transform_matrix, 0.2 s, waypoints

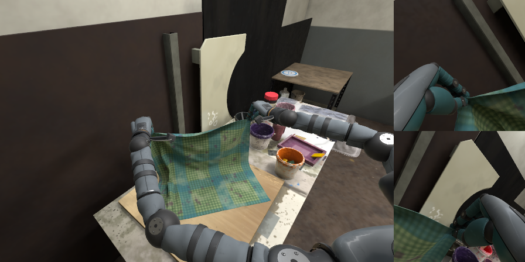R 698 80 333, 52 23 -83, 82 16 56, 0, tips 15 42 125, 24 47 125, 5 47 125, -10 43 56, -22 42 51. L 626 528 333, 62 7 -78, -77 -14 -63, 0, tips 16 -41 125, 25 -49 125, 8 -49 126, -10 -43 56, -22 -42 51. Camera -48 347 803, 81 -2 -58, -5 -100 -3
right matrix: -0.258 0.816 0.518 0.698 0.961 0.161 0.225 0.080 0.100 0.556 -0.825 0.333; gripper: 0.000; thumb: 0.015 0.042 0.125; index: 0.024 0.047 0.125; middle: 0.005 0.047 0.125; ring: -0.010 0.043 0.056; little: -0.022 0.042 0.051
left matrix: 0.155 -0.767 0.623 0.626 -0.987 -0.144 0.069 0.528 0.037 -0.626 -0.779 0.333; gripper: 0.000; thumb: 0.016 -0.041 0.125; index: 0.025 -0.049 0.125; middle: 0.008 -0.049 0.126; ring: -0.010 -0.043 0.056; little: -0.022 -0.042 0.051

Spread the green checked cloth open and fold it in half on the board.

right matrix: -0.259 0.809 0.527 0.713 0.960 0.157 0.231 0.082 0.104 0.566 -0.818 0.302; thumb: 0.017 0.060 0.117; index: 0.021 0.039 0.121; middle: 0.005 0.040 0.121; little: -0.021 0.041 0.051
left matrix: 0.163 -0.763 0.625 0.640 -0.986 -0.151 0.073 0.531 0.039 -0.628 -0.777 0.302; thumb: 0.017 -0.062 0.117; index: 0.022 -0.040 0.122; middle: 0.005 -0.039 0.121; little: -0.021 -0.041 0.051
